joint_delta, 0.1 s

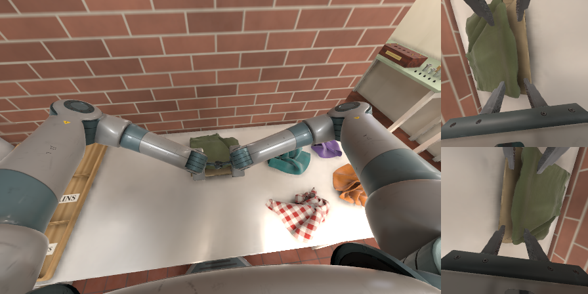R joints 75 30 -115 117 31 -74 15, 569 -119 882, 49 0 -87, 87 1 49, 52. L joints 82 16 -123 112 37 -72 26, 571 42 882, 49 0 -87, -87 0 -49, 52. Torso joints 845. Base. Head -7 51. Camera 133 -9 1565, 63 -7 -78, -11 -99 0

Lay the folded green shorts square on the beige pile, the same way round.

R531510511528579497481503 L528512516527572507475503 T501 B500500500
